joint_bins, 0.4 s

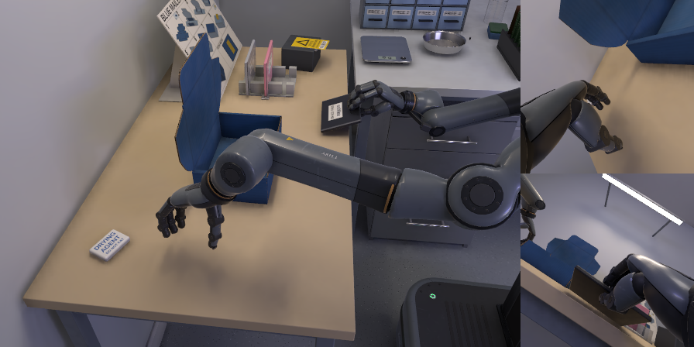R joints -32 14 -11 104 -7 33 16, 461 -247 42, 89 22 -41, 40 10 91, 4, tips 17 37 123, 24 58 125, 6 57 124, -13 55 121. L joints 45 31 -26 61 38 -55 -8, 761 290 65, 9 19 -98, -92 39 -2, 69, tips 16 -4 123, 27 -89 125, 6 -89 125, -16 -89 121. Torso joints 677. Base. Camera 519 867 699, 15 -76 -63, -99 -17 -3

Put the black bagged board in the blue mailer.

127 131 128 135 126 120 130 0 128 127 128 128 127 127 128 128 128 128 128 128 128 128 128 128 128 128 128 182 128 128 128 128 128 128 128 128 128 128 128 128 128 128 128 128
